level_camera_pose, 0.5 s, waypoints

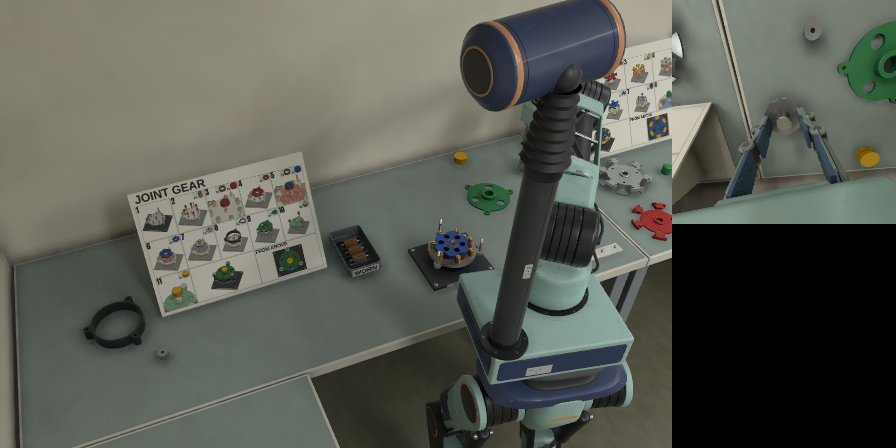R 542 1172 1574, 0 100 1, -87 1 -49, 45. Base. Camera 1224, -2 67 74, 100 2 0
R635793644500600501413501451045 B500500500

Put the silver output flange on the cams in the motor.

R635793644500600501413501451011
